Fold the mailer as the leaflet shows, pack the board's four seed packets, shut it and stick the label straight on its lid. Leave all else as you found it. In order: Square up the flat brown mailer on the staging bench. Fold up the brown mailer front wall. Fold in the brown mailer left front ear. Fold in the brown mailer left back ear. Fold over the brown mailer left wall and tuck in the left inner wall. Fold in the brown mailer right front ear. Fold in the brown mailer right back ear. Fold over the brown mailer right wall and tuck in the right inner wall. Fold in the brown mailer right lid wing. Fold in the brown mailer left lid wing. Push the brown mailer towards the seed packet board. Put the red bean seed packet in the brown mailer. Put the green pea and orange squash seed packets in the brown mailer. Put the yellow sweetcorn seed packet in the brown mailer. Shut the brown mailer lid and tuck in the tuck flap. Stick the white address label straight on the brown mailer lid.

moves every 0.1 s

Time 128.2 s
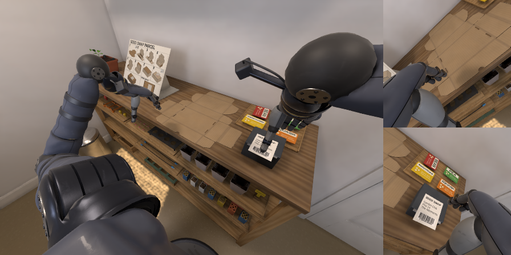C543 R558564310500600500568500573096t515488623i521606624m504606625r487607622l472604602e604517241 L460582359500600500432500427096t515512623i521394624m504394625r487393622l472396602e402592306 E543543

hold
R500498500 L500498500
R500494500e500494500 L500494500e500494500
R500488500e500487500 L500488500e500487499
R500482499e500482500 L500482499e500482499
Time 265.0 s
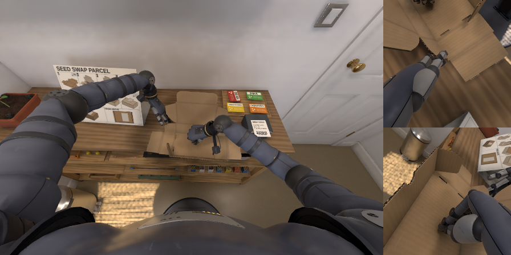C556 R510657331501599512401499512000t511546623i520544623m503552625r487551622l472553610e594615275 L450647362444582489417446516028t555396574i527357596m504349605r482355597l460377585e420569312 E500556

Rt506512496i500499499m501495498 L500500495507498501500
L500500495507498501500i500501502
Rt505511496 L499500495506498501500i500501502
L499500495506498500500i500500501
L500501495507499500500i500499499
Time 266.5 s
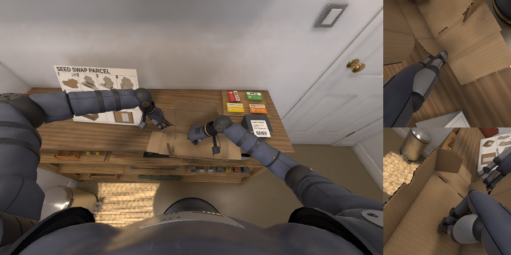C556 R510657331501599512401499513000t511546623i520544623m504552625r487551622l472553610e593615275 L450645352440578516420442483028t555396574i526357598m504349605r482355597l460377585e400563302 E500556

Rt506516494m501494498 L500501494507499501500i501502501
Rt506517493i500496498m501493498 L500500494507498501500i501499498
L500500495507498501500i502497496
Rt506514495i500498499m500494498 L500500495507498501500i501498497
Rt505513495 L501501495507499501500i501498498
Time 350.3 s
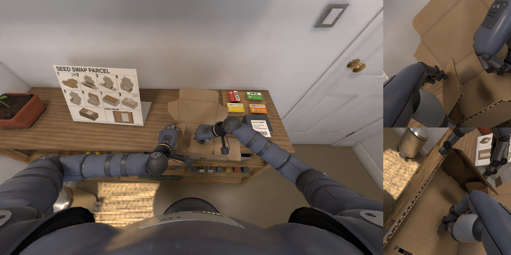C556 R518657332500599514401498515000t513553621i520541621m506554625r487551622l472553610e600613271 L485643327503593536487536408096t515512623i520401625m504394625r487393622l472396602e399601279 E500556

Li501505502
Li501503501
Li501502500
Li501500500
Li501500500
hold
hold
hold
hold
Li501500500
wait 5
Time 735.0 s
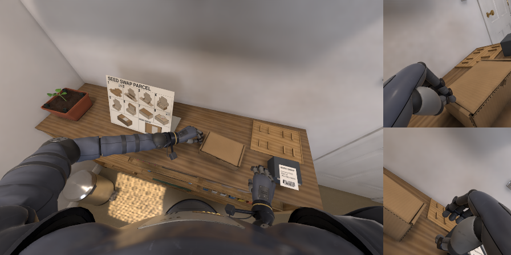C556 R571648285519581556527441576036t515522624i521572626m504573625r488573622l472590609e621598204 L517656333556583507429552452000t511448621i520456623m503446627r487449621l472447609e406596290 E500556

R531503476513497495500t500498501i500501500m500499500l500487501 L511498508502504508500t508474484i499513493m502514493
R531504478513498496500 L511497508501504508500t508476485i499512493m502514493
R531505479513499496500l500495500e511484503 L511497509501504508500t508475485i499513493
R532507480512499496500l500496499 L513498509502504508500t508472482i499514491m499516491
R533508480512499496500 L515499508502504508500i498515492
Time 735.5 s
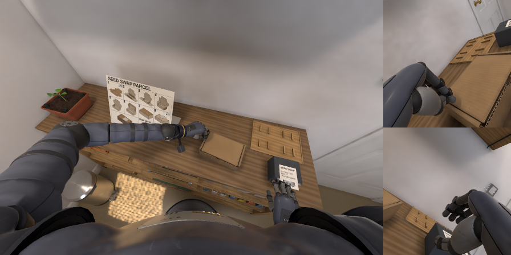C556 R588650273522563574519423560036t515521625i521573625m504572625r488573622l473575609e629586205 L523655337544590506419542460000t511448620i520457622m503445627r487449621l472447609e413589300 E500556

R533509481512499496500l500499500 L516499507502504507500t509473483i499514493m500516492
R533511483513499496500 L516499507503505507500i499513493
R533513485513500496500 L516500507503505508500t507482490i499508495m504511494
R534515486513501496500 L516500507502505508500t506487494i499507497m504509496
R530513488511501497500 L514500507502504506500t507482490i499509495m504511494
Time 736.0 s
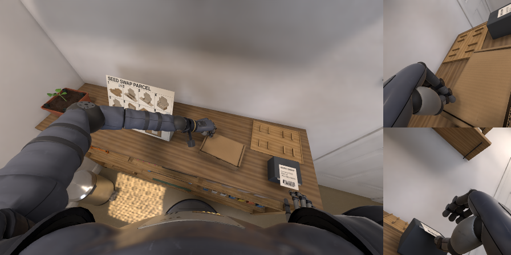C556 R606656265525541587512409540037t515521625i521573625m504572625r488573622l472575609e626588203 L531655341531595506410532469000t511448620i519456623m503444627r487449621l472447609e427579311 E500556

R516507494506501498500 L507499505501502503500t508474483i499514492m502516492
Lt508477486i500512493m501515492
R499500500 Lt508472482i498513492m501516491
hold
Lm504514493
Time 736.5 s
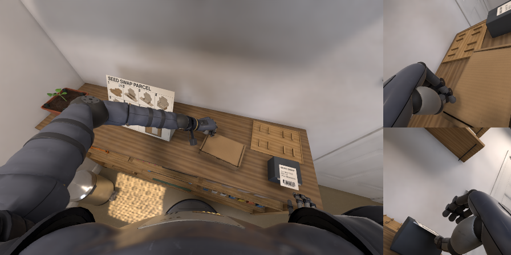C556 R609657264526538589511408537037t515521625i521573625m504572625r488573622l472575609e625591202 L532655342530595506410530470000t512444619i521457622m501447625r487449621l472447609e431575313 E500556

Lt508476484
R501501500 Li498513493
R501500500 Lt507480487i498511494m504511494
L500500500t507481488
Li498511494
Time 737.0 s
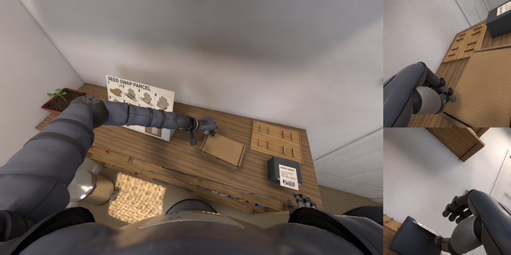C556 R609657264526538588511408537037t515521625i521573625m504572625r488573622l472575609e625590202 L532655342530595506410530470000t514444619i521456623m503448626r487449621l472447609e431575313 E500556

Lt507477484i498514492m502513493
hold
R501504503503500499500
R503508508506500498500
R504510511508500498500
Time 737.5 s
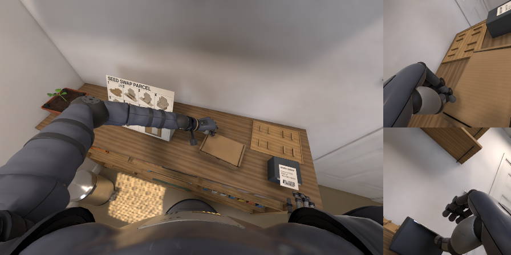C556 R610659266527533591509405531037t515521625i521573625m504572625r488573622l472575609e622594202 L532655342530595506409530470000t513444618i521457622m504447626r487449621l472447609e431576313 E500556

R504510511509500498500
R505509511508501498500
R505507512506501498500
R504505513505500498500
R504504514504500499500
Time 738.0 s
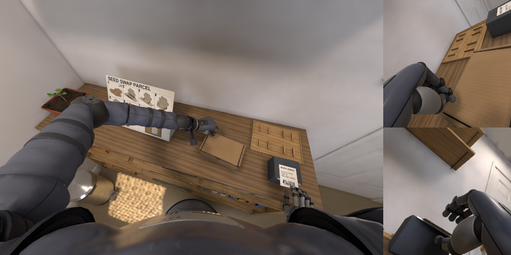C556 R613663273528519594506402518037t515521625i521573625m504572625r488573622l472575609e616604206 L532655342530595506409530470000t513444618i521457622m504447626r487449621l472447609e431576313 E500556

R504503514
R504502514
R503501510
hold
hold
R500500499
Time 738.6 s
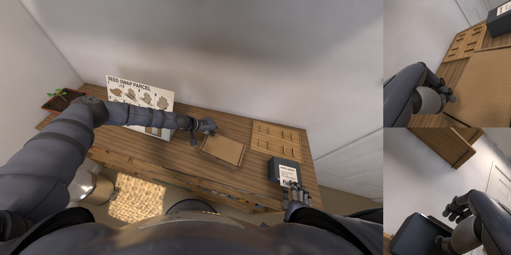C556 R614664278528519594506402518037t515521625i521573625m504572625r488573622l472575609e615606209 L532655342530595506410530470000t513443618i521457622m504447626r487449621l472447609e431576313 E500556

hold
hold
hold
R499499499
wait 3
R500500501t500506500i500495500m500495500r500495500l500496500
R501500501
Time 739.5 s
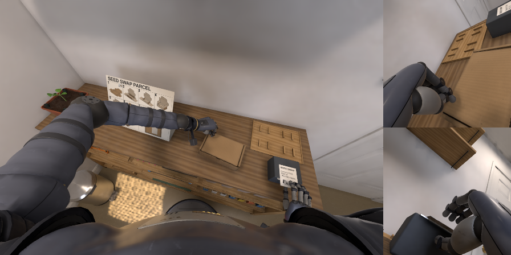C556 R614664278528519594506402518035t515522625i521572625m504571625r488572622l472574609e615606208 L532655342530595506409530470000t513443618i521457622m504447626r487449621l472447609e431576313 E500556

Rt500506500i500495500r500495500l500496500
R500500500t500505500i500495500m500495500r500495500l500495500
Rt500505500i500495500r500495500l500495500
Rt500505500i500495500m500495500r500495500l500495500
Rt500505500i500495500m500495500r500495500l500494500
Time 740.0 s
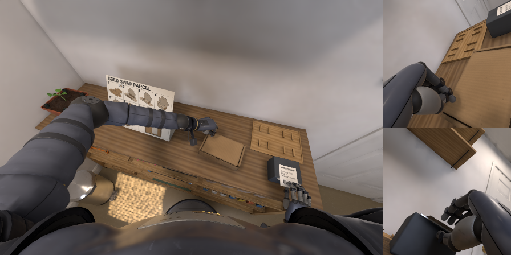C556 R614664278528519594506402518017t516531625i521563625m504563625r488564622l472567609e615606208 L532655342530595506409530470000t513443618i521457622m504447626r487449621l472447609e431576313 E500556

Rt499505500i500495500m500495500r500495500l500494500
Rt499505500i500495500m500495500r500495500l500494500
Rt500506500i500495500m500495500r500495500l500494500
Rt500506500i500495500m500495500r500495500l500494500
Rt500506500i500494500m500495500r500494500l500494500
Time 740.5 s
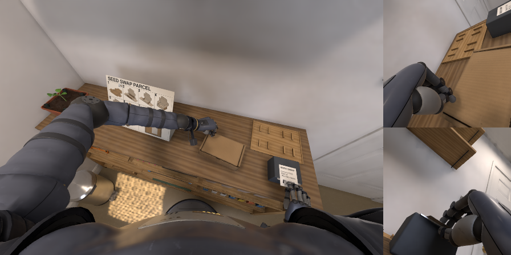C556 R614664278528519594506402518002t515539625i521556626m504556625r488556622l472557610e615606208 L532655342530595506409530470000t513443618i521457622m504447626r487449621l472447609e431576313 E500556

Ri500494500m500495500r500495500
Rt501510496i500495497m500498498r500495500l500496500
Rt503525488i499488493m501494496r501495498
Rt505538477i498481489m501491494r501493497 L500500500
Rt506539476i498479489m501490494r501492496
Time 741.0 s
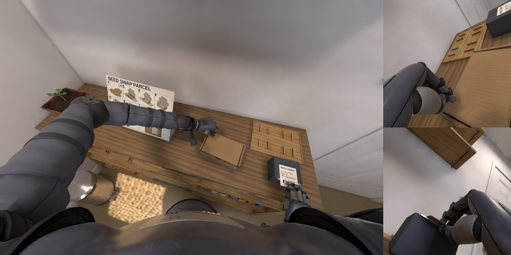C556 R614663278529519594506402518000t515543624i521553625m504554625r487553622l472552610e615606208 L532655342530595506410530470000t513443618i521457622m504447626r487449621l472447609e431576313 E500556

Rt505537478m501489495
hold
hold
hold
R500499499r502492496
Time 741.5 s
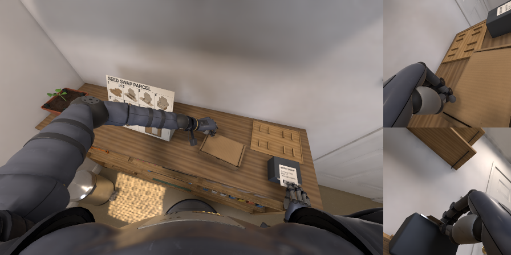C556 R614663278529518594505402518000t515544624i521553625m506553625r487553622l472551610e616606208 L532655342530595506410530470000t513443618i521457622m504447626r487449621l472447609e431576313 E500556

R500497499
R499495499
R499495499
R499495498
R499494498
